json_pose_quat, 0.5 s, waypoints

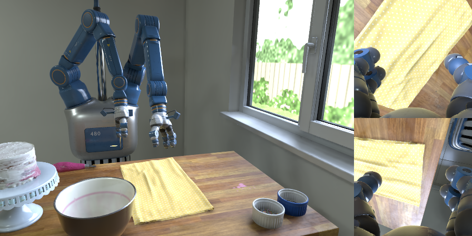R 368 86 149, 31 1 -95, -95 -3 -31, 81, tips 0 -53 116, 15 51 117, -15 51 117. L 542 228 150, 44 1 -90, 68 -66 33, 82, tips 0 53 116, 15 -51 117, -16 -51 117. Camera 1453 34 469, -94 26 -23, 26 96 1
{"right": {"position": [0.368, 0.086, 0.149], "rotation": [0.111, -0.711, 0.686, -0.107], "gripper": 0.081, "thumb": [0.000, -0.053, 0.116], "index": [0.015, 0.051, 0.117], "middle": [-0.015, 0.051, 0.117]}, "left": {"position": [0.542, 0.228, 0.150], "rotation": [0.088, 0.886, 0.404, 0.211], "gripper": 0.082, "thumb": [0.000, 0.053, 0.116], "index": [0.015, -0.051, 0.117], "middle": [-0.016, -0.051, 0.117]}}

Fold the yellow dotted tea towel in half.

{"right": {"position": [0.362, 0.097, 0.102], "rotation": [0.095, -0.721, 0.680, -0.093]}, "left": {"position": [0.409, 0.262, 0.104], "rotation": [0.154, 0.734, 0.632, 0.197], "index": [0.015, -0.051, 0.118]}}
